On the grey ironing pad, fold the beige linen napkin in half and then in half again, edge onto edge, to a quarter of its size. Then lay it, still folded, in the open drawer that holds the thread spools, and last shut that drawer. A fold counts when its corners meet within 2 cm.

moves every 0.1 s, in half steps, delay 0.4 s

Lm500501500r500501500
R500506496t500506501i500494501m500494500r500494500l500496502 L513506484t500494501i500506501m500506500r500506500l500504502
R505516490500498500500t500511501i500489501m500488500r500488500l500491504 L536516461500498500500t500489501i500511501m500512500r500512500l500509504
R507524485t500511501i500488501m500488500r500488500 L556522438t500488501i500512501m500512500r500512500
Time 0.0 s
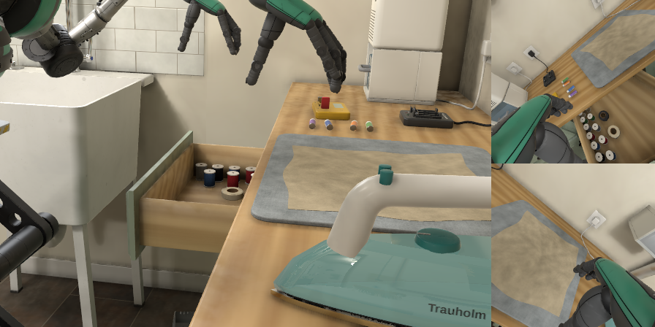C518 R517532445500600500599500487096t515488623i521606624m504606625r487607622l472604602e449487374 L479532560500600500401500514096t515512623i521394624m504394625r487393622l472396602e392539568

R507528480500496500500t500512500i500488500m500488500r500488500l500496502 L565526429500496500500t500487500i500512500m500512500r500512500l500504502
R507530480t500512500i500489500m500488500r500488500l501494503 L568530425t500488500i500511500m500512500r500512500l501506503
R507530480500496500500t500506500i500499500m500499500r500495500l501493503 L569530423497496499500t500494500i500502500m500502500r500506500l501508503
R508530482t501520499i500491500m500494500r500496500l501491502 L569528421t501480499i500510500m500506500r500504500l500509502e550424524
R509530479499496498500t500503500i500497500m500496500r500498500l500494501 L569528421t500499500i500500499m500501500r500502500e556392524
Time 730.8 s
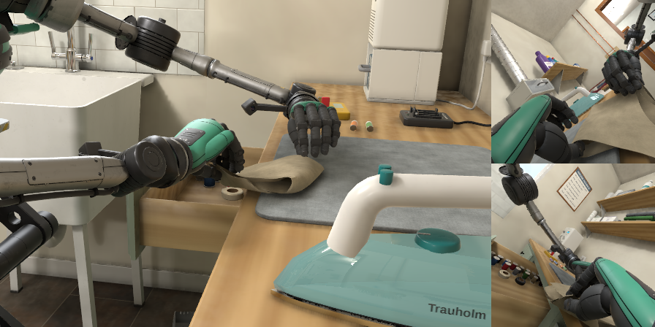C518 R490567455535568565533426559000t513535625i517550625m504550626r487548622l473548610e419533343 L529565469507566425498575566029t515474624i521430625m504430625r487430622l472427609e452530541

L502502499t500505501
L506502500
L508502499t500506501
L510502498
L510502498t498506501
L510504498t497506501
L506504498
Lt496506501
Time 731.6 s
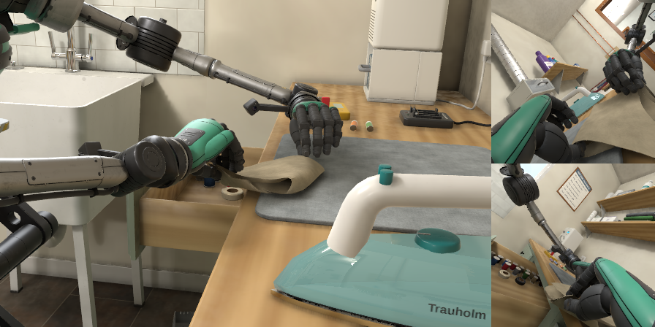C518 R490567455535568565533426559000t513535625i517550625m504550626r487548622l473548610e419533343 L530565469507566425498575566031t517475624i521430625m504430625r487430622l472427609e453530539

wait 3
Lt496506500
L501502504
L499498509t496507500
L497494516t497507501
L498496524
L498496529
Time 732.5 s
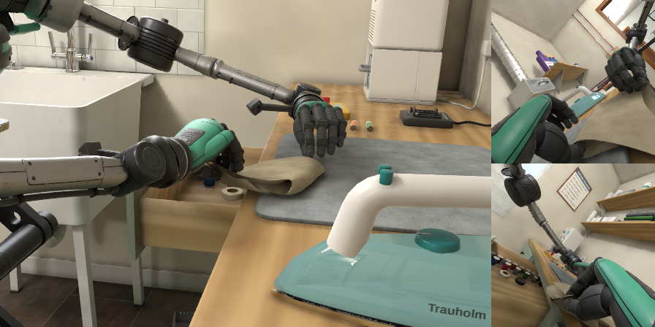C518 R490567455535568565533426559000t513535625i517550625m504550626r487548622l473548610e419533343 L531565469507566425498575566031t516476625i521430625m504430625r487430622l472427609e454530537

L499498530t500502500
L500496528t501501500
L499496526t502499500
L497492527t502498500
L495490527t502496500
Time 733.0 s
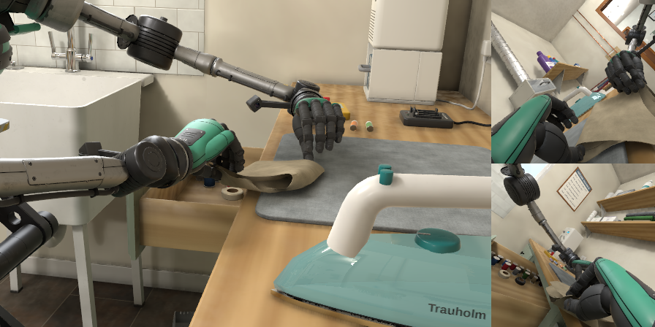C518 R490567455535568565533426559000t513535625i517550625m504550626r487548622l473548610e419533343 L531564473507566425498575566035t512480625i521430625m504430625r487430622l472427609e453529540

L493490526
L492490524
L493488526
L495488526
L494490519
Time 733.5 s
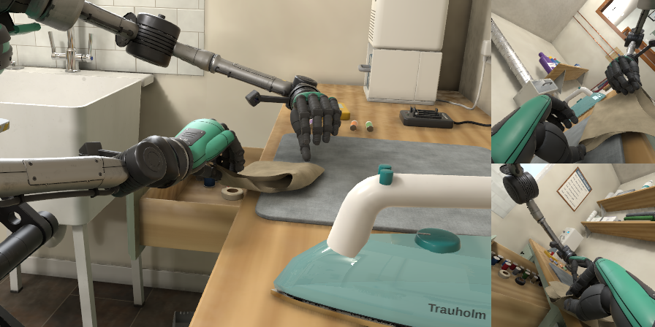C518 R490567455535568565533426559000t513535625i517550625m504550626r487548622l473548610e419533343 L530563480507566425498575566034t514479625i521430625m504430625r487430622l472427609e451528543

hold
L499498503
hold
hold
L486494508496486500500t500504499i500496500m500496500r500495500l500496500
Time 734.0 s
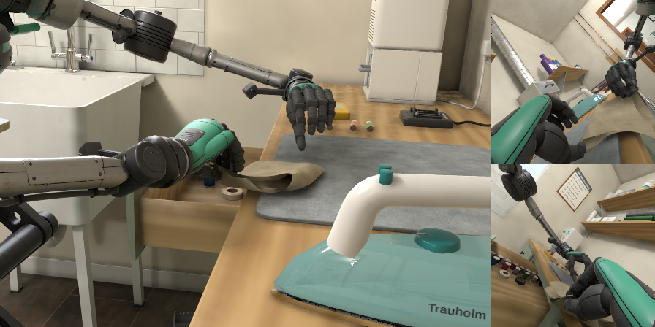C518 R490567455535568565533426559000t513535625i517550625m504550626r487548622l473548610e419533343 L529560486507566425498575566032t515477625i521430625m504430625r487430622l472427609e449527547

L470488516493470498500t500510499i500490500m500490500r500490500l500490500
L458484524491464499500t500512500i500488500m500488500r500488500l501490500
L457480523490464497500i500492500
L458482520490464497500t500504500l500496500
L460484517489464498500
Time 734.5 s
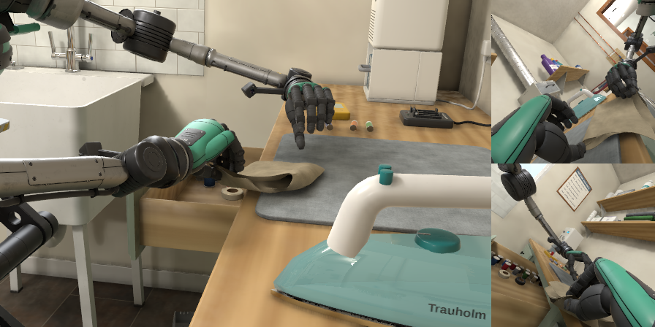C518 R490567455535568565533426559000t513535625i517550625m504550626r487548622l473548610e419533343 L528560487509565424496576565034t515478625i521429625m504429625r487428622l472426609e447527550

L461488517489464498500
L462494512490464495500
L461506504492464495500
L460516496491464493500
L460522491491462493500e474488510
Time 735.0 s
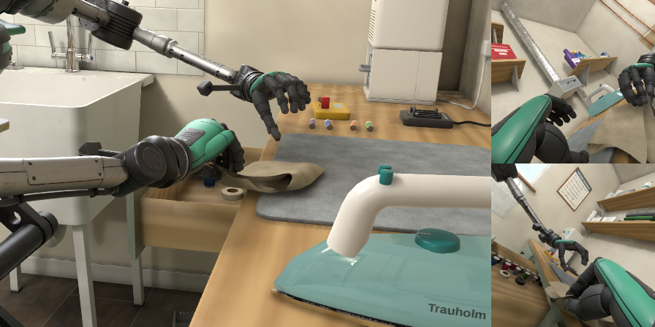C518 R490567455535568565533426559000t513535625i517550625m504550626r487548622l473548610e419533343 L519556492532559426480580556057t515489624i521417625m504417625r487417622l473415609e425522568

L460524491493462492500
L461526493493462492500
L462528491493462492500
L462526491493462492500
L463528488495464491500
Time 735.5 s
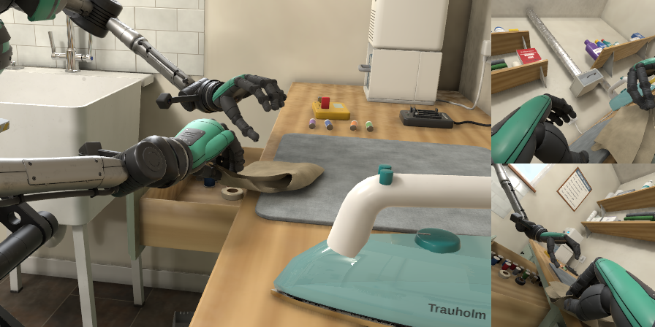C518 R490567455535568565533426559000t513535625i517550625m504550626r487548622l473548610e419533343 L510557493557551436468586540057t515489624i521417625m504417625r487416622l472414609e413516574

L467534474495472493500
L476542458497482497500
L491544448499490498500
L507540446
L528524455
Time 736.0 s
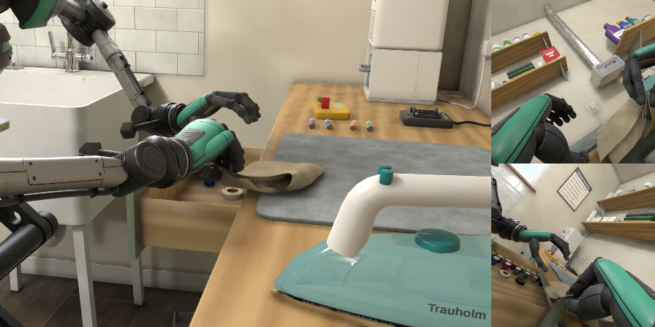C518 R490567455535568565533426559000t513535625i517550625m504550626r487548622l473548610e419533343 L499564491580542457464591521057t515489624i521417625m504417625r487416622l472414609e409523573

L540510470
L540500483
L532498488
L519490493
L507482497
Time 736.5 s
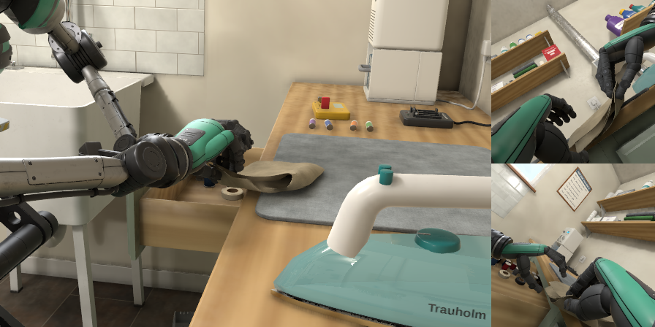C518 R490567455535568565533426559000t513535625i517550625m504550626r487548622l473548610e419533343 L499574479584539464465592517057t515489624i521417625m504417625r487416622l472414609e406542564

L500478500
L500478500
L501478502
L503478501
L502478499e507488508
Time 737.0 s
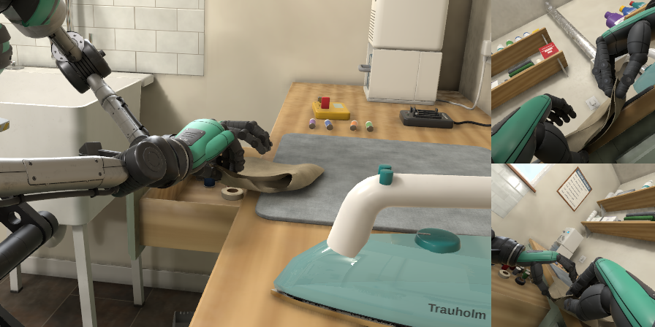C518 R490567455535568565533426559000t513535625i517550625m504550626r487548622l473548610e419533343 L506572476584539463464592517057t515489624i521417625m504417625r487416622l472414609e409546561

L502478499
L502478499
L502480499
L500488500
hold
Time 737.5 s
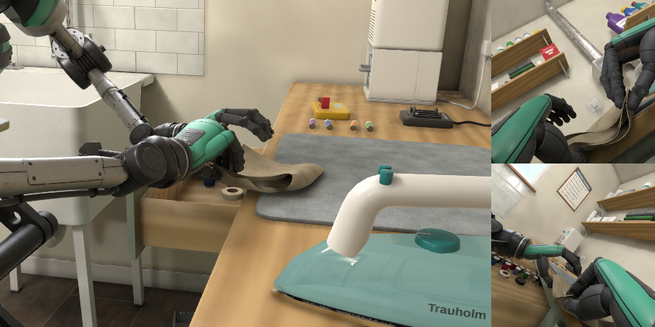C518 R490567455535568565533426559000t513535625i517550625m504550626r487548622l473548610e419533343 L506567476584539463464592517057t515489624i521417625m504417625r487416622l472414609e410543562

L500498500
hold
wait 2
R498504494507498497500
R496510491514496492500
R495514487518496491500
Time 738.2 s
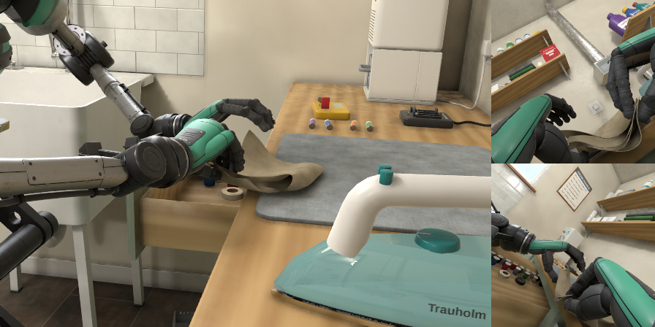C518 R490567455535568565533426559000t513535625i517550625m504550626r487548622l473548610e419533343 L507563476584539463464592517057t515489624i521417625m504417625r487416622l472414609e410542563

R496514489518496491500
R498514488518494491500
R498512490516494492500
R498508494
R499504498504500499500
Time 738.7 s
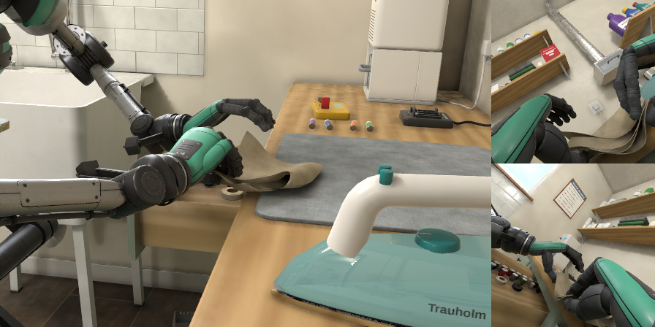C518 R489569453536559572528420552000t513535625i517550625m504550626r487548622l473548610e417536343 L507563476584539463465592517057t515489624i521417625m504417625r487416622l472414609e410542563

hold
hold
hold
hold
hold
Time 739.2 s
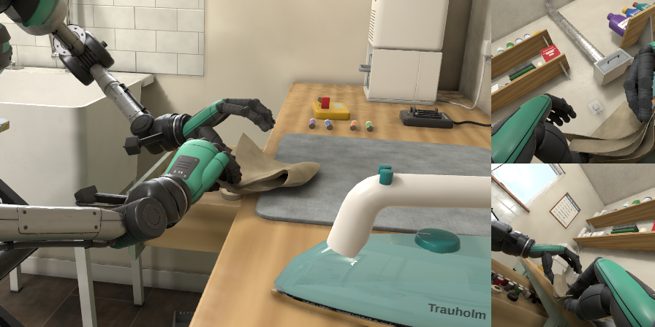C518 R489571452537550578523414545000t513535625i517550625m504550626r487548622l473548610e416539345 L507563476584539463465592517057t515489624i521417625m504417625r487416622l472414609e410542563

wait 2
L498510501
L494522500
L494532500
L494532500
L493532498
L493530498
L493530498
L493526498
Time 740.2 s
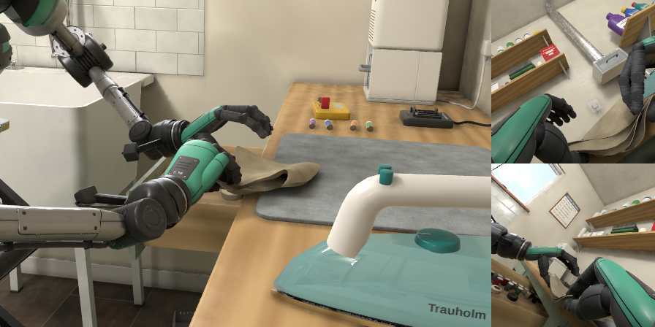C518 R489571452537551578523414545000t513535625i517550625m504550626r487548622l473548610e416539345 L506566476584539463465592517057t515489624i521417625m504417625r487416622l472414609e410543563

L496516500
hold
hold
hold
L499500498t500505500i500495500m500495500r500495500l500495499
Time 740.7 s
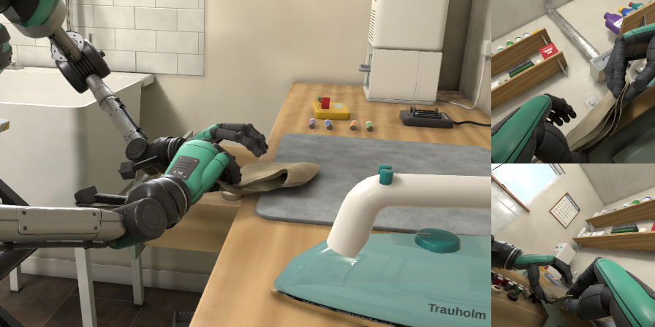C518 R489571452537551578523414545000t513535625i517550625m504550626r487548622l473548610e416539345 L504574476584539463465592517057t515489624i521417625m504417625r487416622l472414609e409546560

L499502498t500509500i500491500m500491500r500491500l500493498
hold
L497502499l500497499
L497504499
L499504496
L499502492
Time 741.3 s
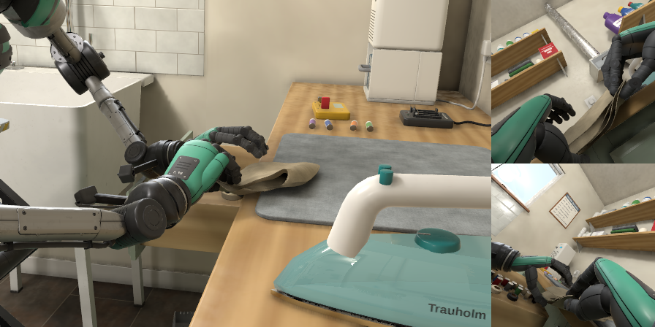C518 R489571452537551578523414545000t513535625i517550625m504550626r487548622l473548610e416539345 L504576475584539463464592517070t515496624i521411626m504410626r487410622l472409608e409547560

L501500485
L501500480
L501498480
L499498481
L500498483
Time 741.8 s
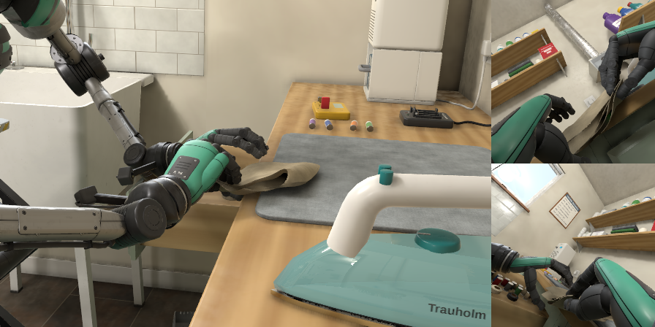C518 R489571452537551578523414545000t513535625i517550625m504550626r487548622l473548610e416539345 L503577474584539463465592517075t515498624i521409625m504408625r487408622l472407607e409547559

L500500489
hold
hold
hold
hold
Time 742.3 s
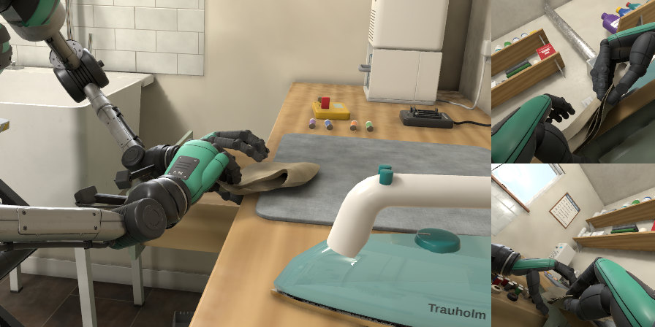C518 R489571452537551578523414545000t513535625i517550625m504550626r487548622l473548610e416539345 L504576469584539463465592517075t515498624i521409625m504408625r487408622l472407607e409551556

L507498502
L513498501
L518494502
L515492501
L510486503
L503482501
L499480503
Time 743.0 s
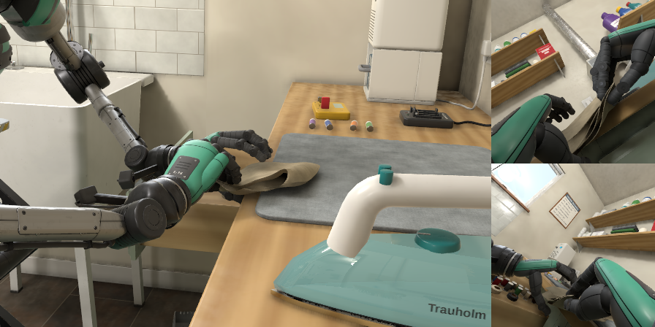C518 R489571452537551578523414545000t513535625i517550625m504550626r487548622l473548610e416539345 L506576469584539463465592517075t515498624i521409625m504408625r487408622l472407607e409551556

L498480501
L498482501
L498480501
L499480503e506488511
L499480503
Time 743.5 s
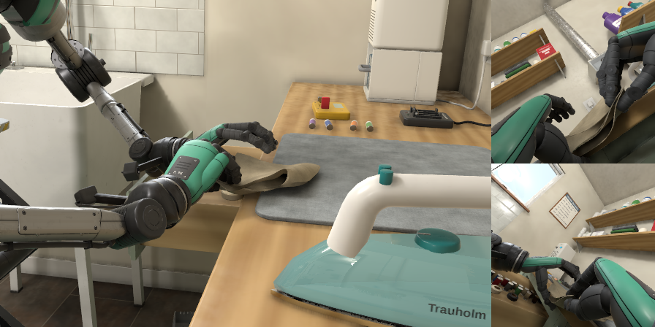C518 R489571452537551578523414545000t513535625i517550625m504550626r487548622l473548610e416539345 L507572470584539463465592517075t515498624i521409625m504408625r487408622l472407607e410550556

L498482501
L498482501
L498488501
hold
hold
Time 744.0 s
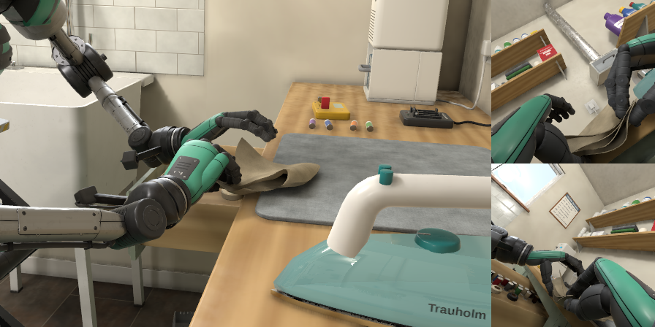C518 R489571452537551578523414545000t513535625i517550625m504550626r487548622l473548610e416539345 L507568470584539463464592517075t515498624i521409625m504408625r487408622l472407607e411548558

hold
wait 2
L500500500t500495500i500504500m500504500r500504500l500510502
L498504501t500494500i500505500m500505500r500505500
Li500505500m500505500r500505500l500508501
L496506501t500495500i500505500m500505500r500505500l500505500
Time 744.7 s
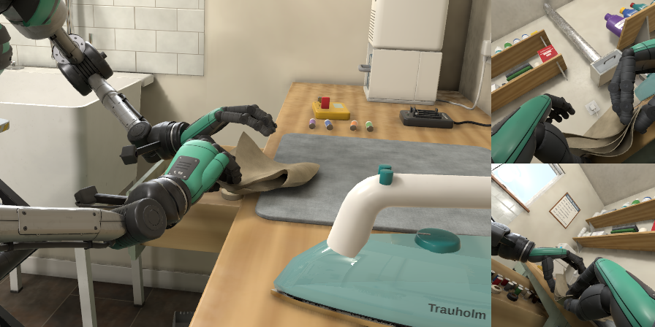C518 R489571452537551578523414545000t513535625i517550625m504550626r487548622l473548610e416539345 L506566470584539463465592517075t515498624i521409625m504408625r487408622l472407607e410547559

L496504501t500495500i500505500m500505500r500505500l500504500
L496506501t500495500i500505500m500505500r500505500l500505500
L498504501t500495500i500505500m500505500r500505500l500505500
L498506501t500496500i500505500m500505500r500505500l500505500
L496504501t500496500i500505500m500505500r500505500l500505500
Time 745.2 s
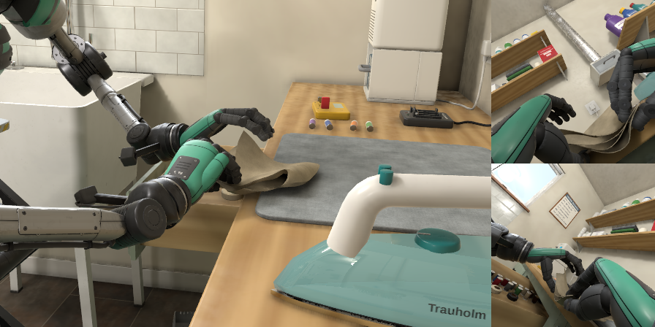C518 R489571452537551578523414545000t513535625i517550625m504550626r487548622l473548610e416539345 L506566470584539463465592517063t515492624i521415625m504414625r487414622l472418609e410547559

L496504501t500496500i500505500m500505500r500505500l500505500
L498504501t500496500i500505500m500505500r500505500l500505500
L498506501t500496500i500505500m500505500r500505500l500505500
L496506501t500496500i500505500m500505500r500505500l500505500
L496504501t500496500i500505500m500505500r500505500l500505500
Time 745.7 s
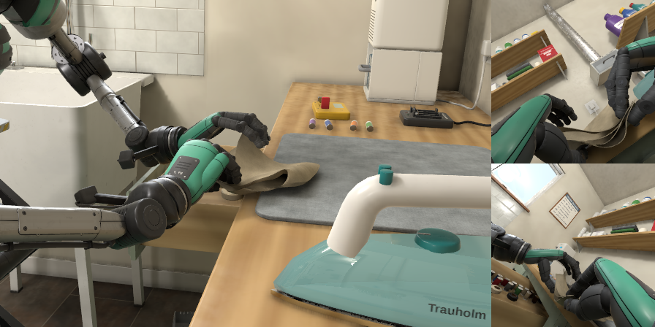C518 R489571452537551578523414545000t513535625i517550625m504550626r487548622l473548610e416539345 L505568471584539463465592517046t515485624i521424625m504423625r487423622l472427609e410547559

L498504501t500495500i500505500m500505500r500505500l500505500
L498504501t500495500i500505500m500505500r500505500l500506500
L496504501t500495500i500505500m500506500r500505500l500506500
L496504501t500495500i500505500m500506500r500505500l500506500
L496504501t500495500i500505500m500506500r500505500l500506500
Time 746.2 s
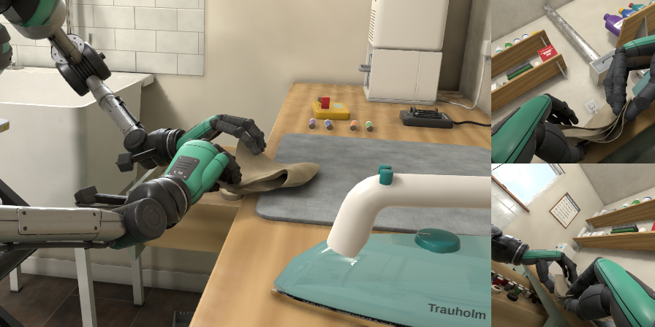C518 R489571452537551578523414545000t513535625i517550625m504550626r487548622l473548610e416539345 L504569471584539463465592517032t515479624i521432625m504431626r488431622l472435609e409547559

L498504501t500495500i500506500m500506500r500505500l501506500
L498506501t500495500i500506500m500506500r500505500l501506500
L498506501t500495500i500506500m500506500r500506500l500506500
L496504501t500494500i500506500m500507499r500506500
L496504501t500494499i500507499m500508498r500506500
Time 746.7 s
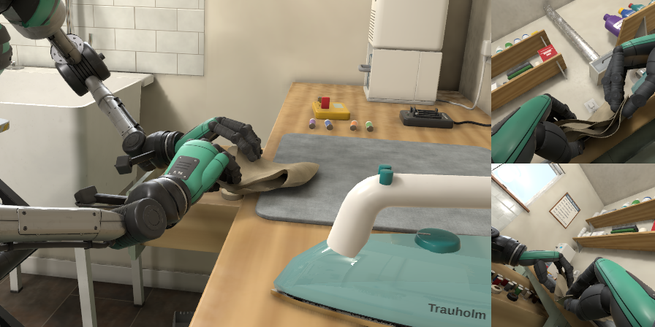C518 R489571452537551578523414545000t513535625i517550625m504550626r487548622l473548610e416539345 L504570471584539463465592517017t515471625i521440626m504440626r487439622l472445609e409547559

L496506501t500499499i500508498m500508498r500506499
L498506501t500497499i500504499m500502499r500506500
L498506501t501488497i499506498m501503498
L498504501t502479494i499509496m501504497
Lt502475491i499512494m501507496
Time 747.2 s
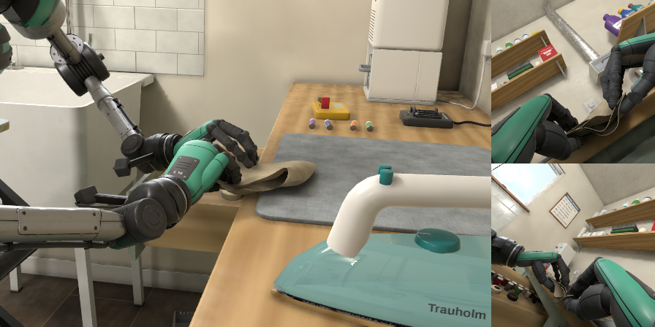C518 R489571452537551578523414545000t513535625i517550625m504550626r487548622l473548610e416539345 L503572472584539463465592517004t515466625i521447626m504447626r487447622l472451610e409547559

L498502501
Li499513495
hold
hold
hold
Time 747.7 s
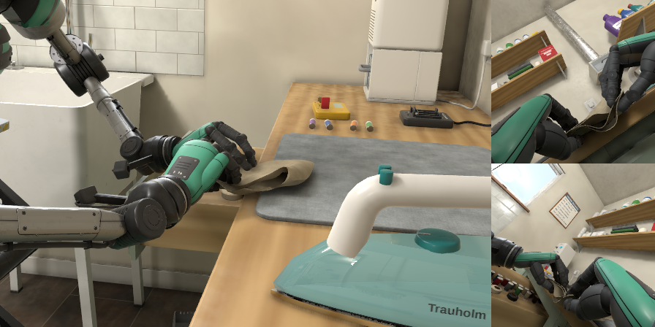C518 R489571452537551578523414545000t513535625i517550625m504550626r487548622l473548610e416539345 L502573472584539463465592517002t516465624i521448626m504447626r487451623l472452609e408548559

Lt501477491
Lt501480493i498509496m500506497r500499499l500497500
L502498499t500495497i499495500m500495499r500492500l498487501
L504496499t499512500i499483501m500484500r500477500l499475501
L504494499t499518500i499480500m500480500r499476500l501475500
L502492499t499519501i499482499m500483500r501483499
L502492499t500509500i499490499m500492499r501492499l501493499
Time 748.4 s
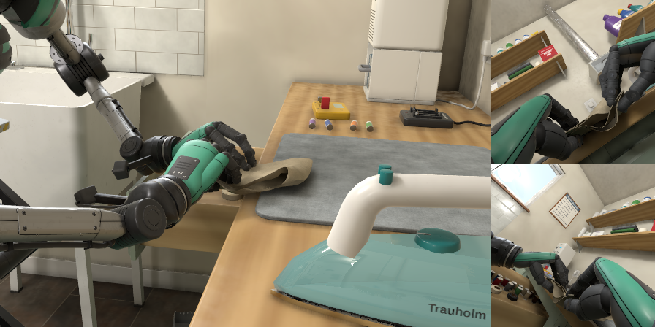C518 R489571452537551578523414545000t513535625i517550625m504550626r487548622l473548610e416539345 L502573472584539463465592517003t516465624i522448626m504446626r487450622l472450610e408548559

L502494499
L502494499
L502492499
L504492499
L504494499
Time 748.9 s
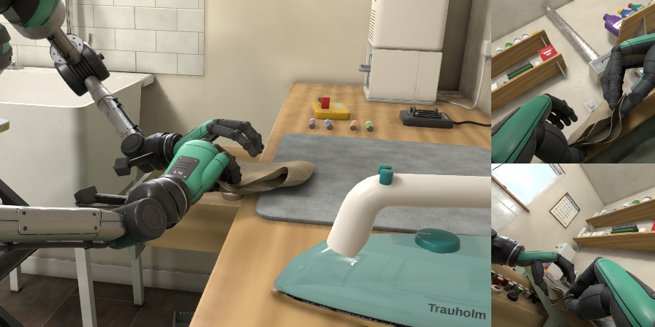C518 R489571452537551578523414545000t513535625i517550625m504550626r487548622l473548610e416539345 L503571472584539463465592517043t515482624i521425625m504424625r488424622l472422610e409547559

L502494499
L502492499
L502494499
L502494499
L502494499
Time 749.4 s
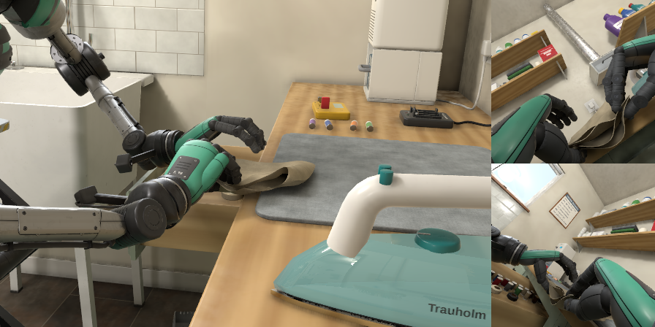C518 R489571452537551578523414545000t513535625i517550625m504550626r487548622l473548610e416539345 L504570471584539463464592517044t515483624i521424625m504424625r488423622l472421610e409547560

L501494508
L497496527
L495498532
L496500518
hold
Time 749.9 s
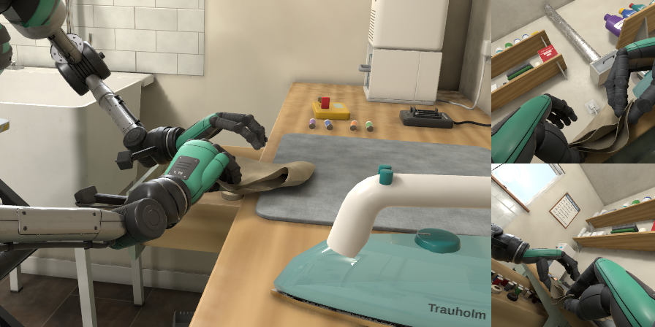C518 R489571452537551578523414545000t513535625i517550625m504550626r487548622l473548610e416539345 L504568471584539463465592517044t515483624i521424625m504424625r488423622l472421610e409547560

hold
hold
hold
hold
L499494498
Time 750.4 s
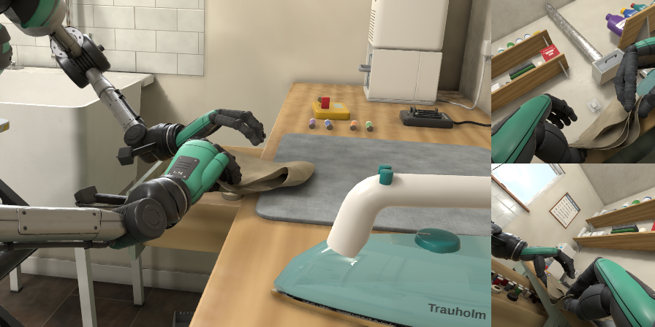C518 R489571452537551578523414545000t513535625i517550625m504550626r487548622l473548610e416539345 L504568476584539463464592517044t515483624i521424625m504424625r488423622l472421610e408543563

L499490498
L499490498
L499490498
L500488496
L500488496
L500488496
L499490498
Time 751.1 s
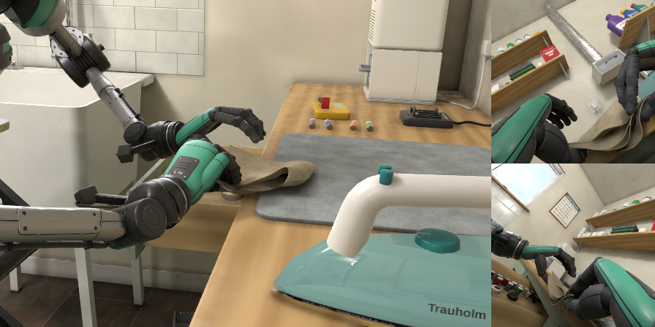C518 R489571452537551578523414545000t513535625i517550625m504550626r487548622l473548610e416539345 L503566475584539463465592517044t515483624i521424625m504424625r488423622l472421610e408543563

L499494498
hold
hold
hold
L500512504t500504500i500496500m500496500r500496500l500496500
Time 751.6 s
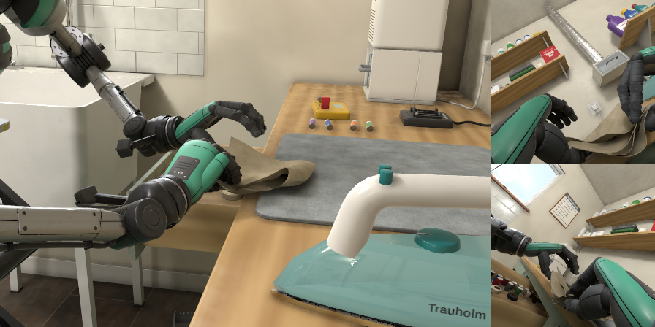C518 R489571452537551578523414545000t513535625i517550625m504550626r487548622l473548610e416539345 L503564474584539463465592517044t515483624i521424625m504424625r488423622l472421610e408543563

L499526509500502500500
L499536513
L497536516
L498532522500502500500
L498526529501506502500
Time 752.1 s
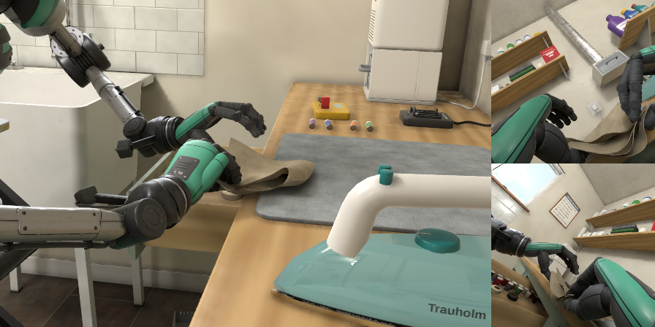C518 R489571452537551578523414545000t513535625i517550625m504550626r487548622l473548610e416539345 L503565475584539463465592517048t515485624i521422625m504422625r488421622l472419610e408543563

L500516534501510502500
L500508540501514502500
L503502542501518504500
L503500542503520503500
L501500536503524503500
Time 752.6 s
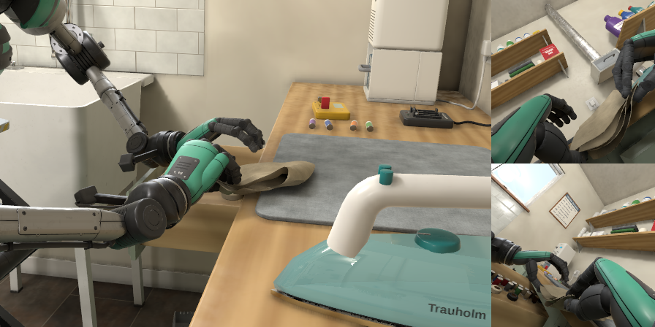C518 R489571452537551578523414545000t513535625i517550625m504550626r487548622l473548610e416539345 L503573480583540460465592519051t515486624i521420625m504420625r488419622l472418610e408542564

L497500533503530503500
L497500531503536503500
L496500529506538504500
L495498527506538504500
L495498527506538504500
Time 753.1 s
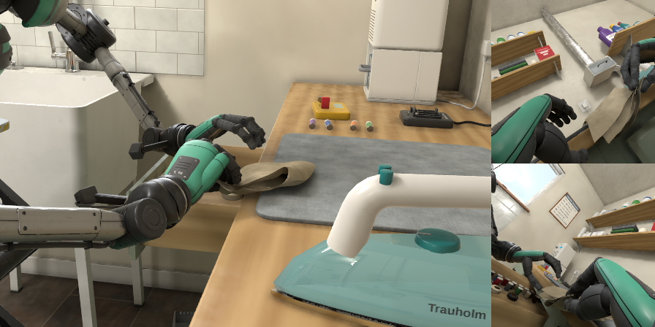C518 R489571452537551578523414545000t513535625i517550625m504550626r487548622l473548610e416539345 L503574490575543449466590526051t515486624i521420625m504420625r488419622l472418610e410530570

L495500526506538504500
L497500525506538504500
L497500525504538505500
L497500525504536505500
L497500516503524503500
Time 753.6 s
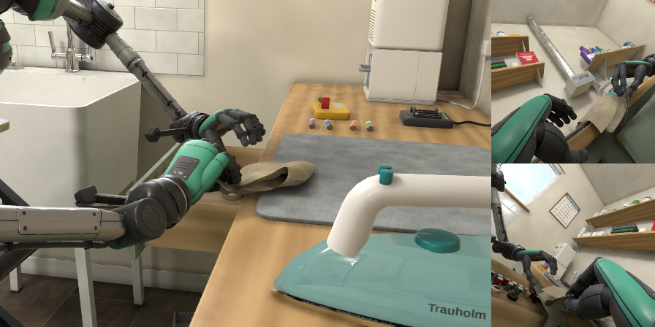C518 R489571452537551578523414545000t513535625i517550625m504550626r487548622l473548610e416539345 L501574497554548431474588540051t515486624i521420625m504420625r488419622l472418610e414522572

hold
R500500500
hold
hold
R506500504
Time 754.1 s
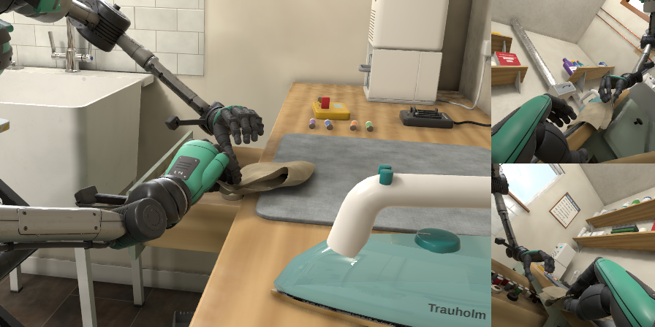C518 R489571452537551578523414545000t513535625i517550625m504550626r487548622l473548610e416539345 L499574503530553420484585550051t515486624i521420625m504420625r488419622l472418610e419523570

R511500507500502500500
R515498507
R514498508500502500500
R514498508500502500500
R514500508500504500500
R515498507
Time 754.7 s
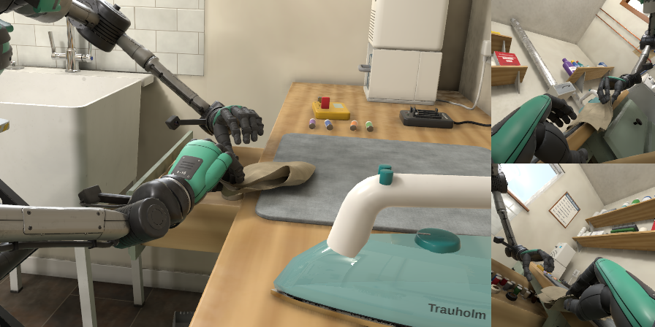C518 R491571452538551578523414545000t513535625i517550625m504550626r487548622l473548610e417540345 L499574503530553420484585550051t515486624i521420625m504420625r488419622l472418610e419524570

R514498508500502500500
R510498505500502500500
hold
hold
hold
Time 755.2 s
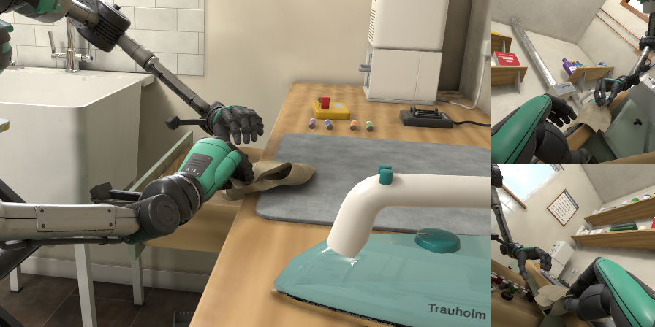C518 R494570454539551577524414545000t513535625i517550625m504550626r487548622l473548610e418541348 L499574503530553420484585550051t515486624i521420625m504420625r488419622l472418610e419524570

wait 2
R500500500 L499500498500498500500
R495500498 L489496487500486500500t500504500i500495500m500495500r500496500l500495499
R491498493500498500500 L479492474497474499500
R486498490 L471488462497466499500
R485496489500498500500 L467488459497464499500t500502500
R486496490500496500500 L467488459497462499500
